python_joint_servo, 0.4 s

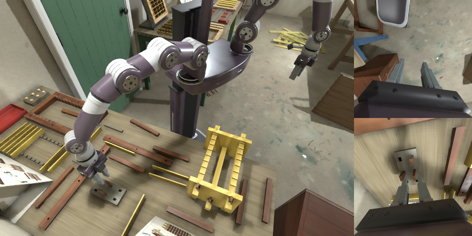R joints 89 71 13 50 16 49 -128, 119 -712 107, 21 4 -98, -46 89 -7, 26. L joints 27 16 16 123 0 26 -28, 332 327 274, 0 0 -100, 0 100 0, 44. Torso joints 834. Base. Camera 549 -688 845, -50 43 -75, 64 77 2
right.servo_j([1.550, 1.246, 0.224, 0.872, 0.287, 0.852, -2.232])
right.gripper.move(0.026)
left.servo_j([0.478, 0.282, 0.273, 2.139, 0.006, 0.448, -0.488])
left.gripper.move(0.044)
torso.move(0.834)
base.move(0.000, 0.000, 0.000)

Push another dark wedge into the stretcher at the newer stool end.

right.servo_j([1.554, 1.275, 0.225, 0.855, 0.290, 0.841, -2.240])
